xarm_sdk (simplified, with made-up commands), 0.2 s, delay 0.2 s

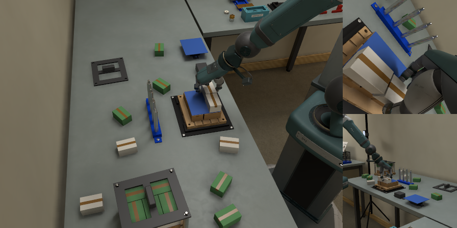R 216 -366 78, -27 -16 -95, 75 -66 -10, 28, tips 15 17 125, 15 76 126, 7 44 73. Base. Camera 827 124 769, -46 -51 -72, -74 67 -1
arm.set_servo_cartesian([215.7, -366.1, 77.8, -173.8, 17.4, 50.4])
arm.set_gripper_position(248)
arm.move_thumb(14.6, 16.9, 124.6)
arm.move_index(14.7, 76.0, 125.5)
arm.move_middle(6.6, 43.6, 73.5)
base.move(0.0, 0.0, 0.0)

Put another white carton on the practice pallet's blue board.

arm.set_servo_cartesian([240.6, -368.4, 121.8, -174.4, 17.2, 52.5])
arm.set_gripper_position(430)
arm.move_thumb(14.6, 2.9, 124.6)
arm.move_index(14.7, 91.0, 125.5)
arm.move_middle(6.6, 43.7, 73.4)
